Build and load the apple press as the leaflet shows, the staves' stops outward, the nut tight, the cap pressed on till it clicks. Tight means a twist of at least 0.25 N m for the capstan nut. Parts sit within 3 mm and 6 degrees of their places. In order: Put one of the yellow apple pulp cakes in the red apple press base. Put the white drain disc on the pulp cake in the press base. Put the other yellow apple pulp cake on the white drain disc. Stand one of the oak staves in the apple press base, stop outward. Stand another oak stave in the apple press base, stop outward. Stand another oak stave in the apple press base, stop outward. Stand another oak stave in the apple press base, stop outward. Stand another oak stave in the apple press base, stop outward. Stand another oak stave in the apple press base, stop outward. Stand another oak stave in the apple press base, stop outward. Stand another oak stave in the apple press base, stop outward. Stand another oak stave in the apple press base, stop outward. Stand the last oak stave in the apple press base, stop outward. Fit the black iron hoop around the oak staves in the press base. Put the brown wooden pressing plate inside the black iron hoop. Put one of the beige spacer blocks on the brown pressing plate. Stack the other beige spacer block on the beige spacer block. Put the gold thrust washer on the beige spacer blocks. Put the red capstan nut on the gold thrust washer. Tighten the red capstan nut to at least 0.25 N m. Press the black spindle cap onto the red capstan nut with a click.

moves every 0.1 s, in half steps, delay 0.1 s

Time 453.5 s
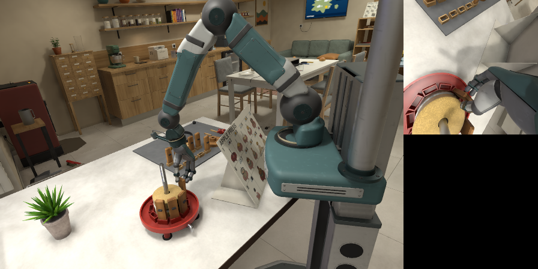C524 R468628436478584451566550556023t515528625i524566625m506566625e511495431

R497504497
hold
hold
hold
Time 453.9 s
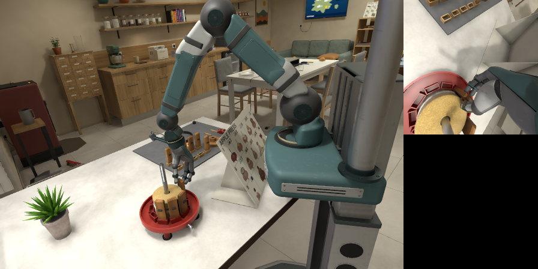C524 R467629435478584451565550557023t515527625i524566625m506566625e511496431

R499496501t500499500i500501500m500502500
R500490500t500497500i500504500m500504500
R500474500
R501460501t501499500i500501500m500501500
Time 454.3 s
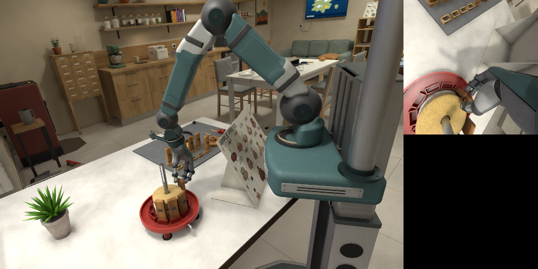C524 R467626435478584451565550557028t515525625i524569625m506569625e512495430

R507446507
R514442515500504500500
R517450529501512499500
R520466544500522497500
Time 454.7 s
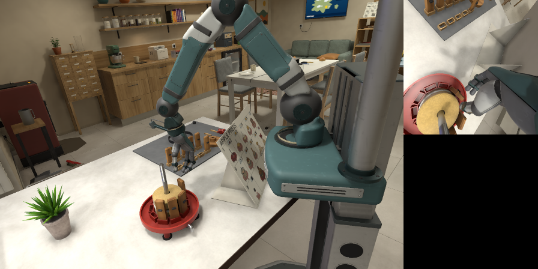C524 R469616438476584452566550555028t515525625i524568625m506569625e518490430

R521486564501532496500
R522500581502542494500
R524508599502552491500
R525510616504558490500
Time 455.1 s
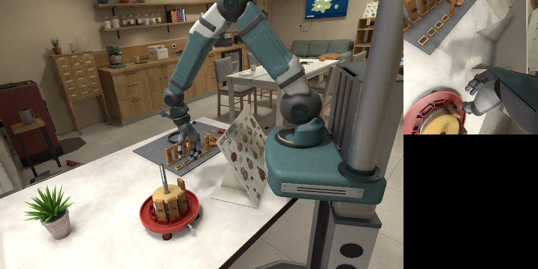C524 R474614456467586462582546532028t515526625i524568625m506569625e523489438

R526512622504562490500
R527512623504562490500
R526512622505560488500
R523510622503558487500
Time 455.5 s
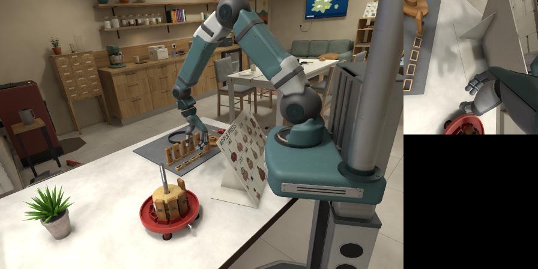C524 R480616480461589478592540499028t515526625i524568625m506569625e523493449

R522510623503556487500
R520512625503554487500
R522512626503554487500
R522512623503550487500
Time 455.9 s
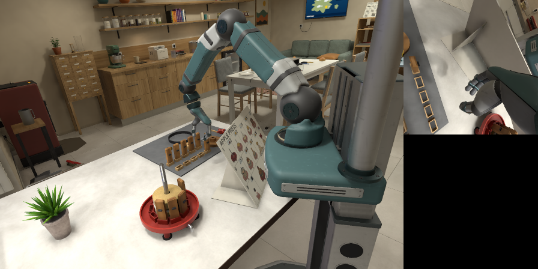C524 R486619512465594497585531458028t515526625i524568625m506569625e523506468

R520510614504544490500
R518512604504540490500
R514522584502532491500
R508536563501524493500
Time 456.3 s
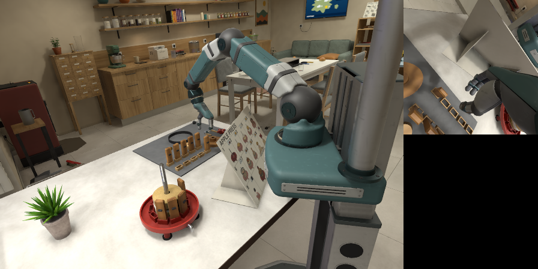C524 R491622534473596507572525435028t515526625i524568625m506569625e524521481

R505544537501514496500
R501542514
R499526501
hold
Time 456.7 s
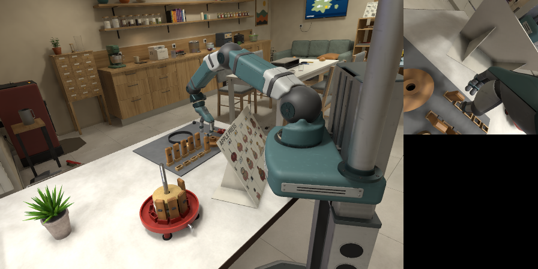C524 R491630539476597509568523431028t515526625i524568625m506569625e523530486

hold
hold
hold
R500516500501502499500
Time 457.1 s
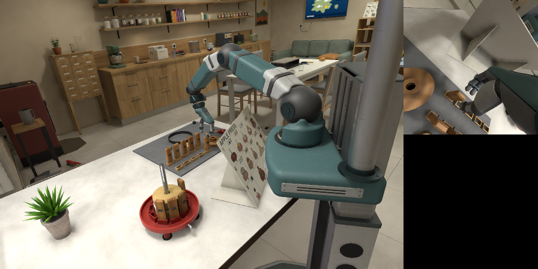C524 R491630539475597509568524431028t515526625i524568625m506569625e523530485

R500530500501504499500t500506500i500495500m500495500
R500536500
R500532500t500506500i500495500m500495500
R501518499t500506500i500495500m500495500
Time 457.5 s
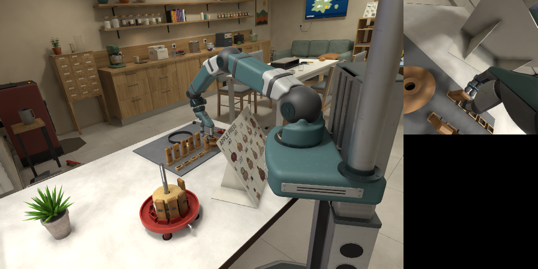C524 R491636539476597510567524430019t516530625i524564625m506564625e523533486

Rt500505500i500495500m500495500
R500500500t500505500i500495500m500495500
Rt500501500i500494500m500494500
Rt500504498i500498499m500498499
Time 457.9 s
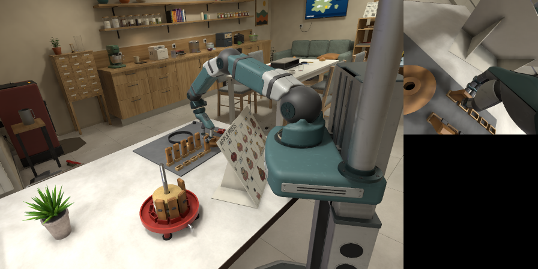C524 R491637539476597510567524430010t516534625i524559626m506559626e523534487

Rt500510496i499497498m500498498
Rt501516495i499496498m500497497
Rt501515495i499494498m500495497
hold
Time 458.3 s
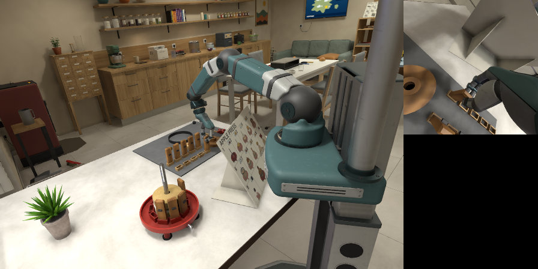C524 R491637539476597510567524430008t516536624i524559625m507560625e523534487

Rt501512496m499493497
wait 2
R501494499t501511497m500495498
R503488497t501510497i498494498
R503486497500502500500t501509497
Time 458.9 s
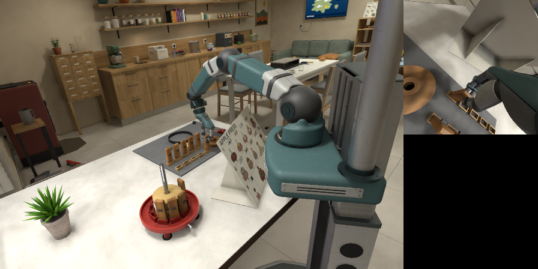C524 R492636539476597510567524430008t516536624i524559625m506559625e523534487

R504490498i499495498m500496498
R504492498
R503488497t501508498m499496499
R503474497
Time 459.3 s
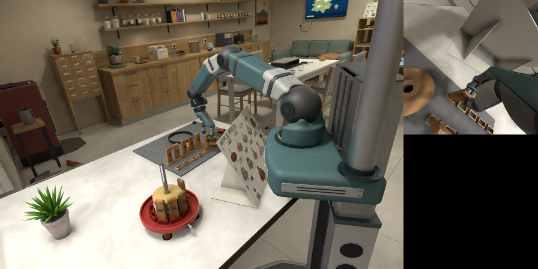C524 R492634538476597510567524429008t516536624i524559625m507560625e523531486

R500460497500498500500
R496450489500492503500i499496499
R493452475500484506500m500496498
R486462453502470513500
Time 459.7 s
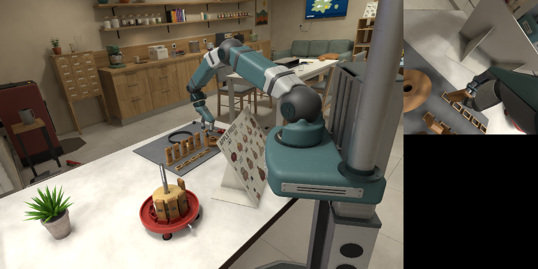C524 R492626537474596509569525432008t516536624i524559625m506559626e524525484

R482474433503456518500
R476476412504440522500
R471474397506430527500
R466472387506422527500
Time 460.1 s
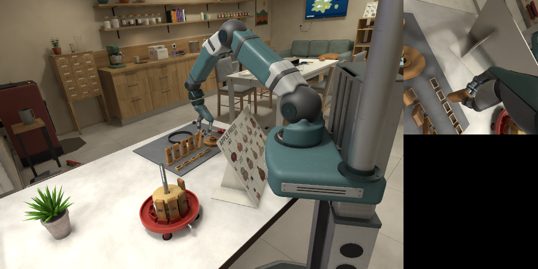C524 R487620521459591500584538461008t516536624i524559625m506559625e525510474

R465472386507416525500
R465472386507414525500
R465472386509412524500
R463470387508410521500
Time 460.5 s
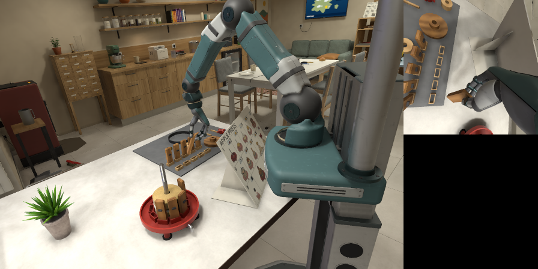C524 R478614495450583476582555517008t516536624i524559625m506559625e527494457

R462470389510408519500
R461472393511410518500
R461476399512416516500
R466482411512428513500
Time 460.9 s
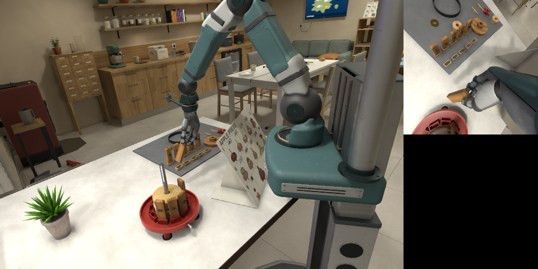C524 R471608471462580453546560565008t516536624i524559625m506559625e531486442

R470492425509440511500
R478518443506458505500
R485546457503474503500
R488562468501488501500
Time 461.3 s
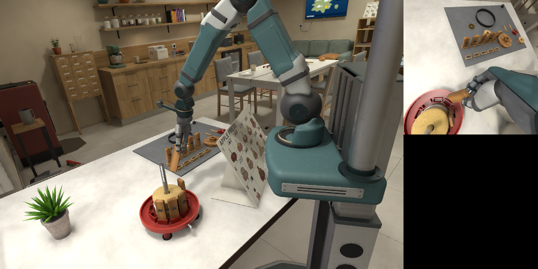C524 R466609456477581446513558581008t516536624i524559625m506559625e531484435

R491564476501494501500
R496554486
R499540492500498500500
R500522494
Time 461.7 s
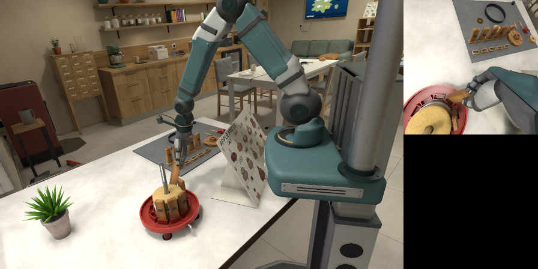C524 R465621452480581445509558581008t516536624i524559625m506559625e523489437

hold
hold
hold
R498502496499498499500
R495506490498496496500
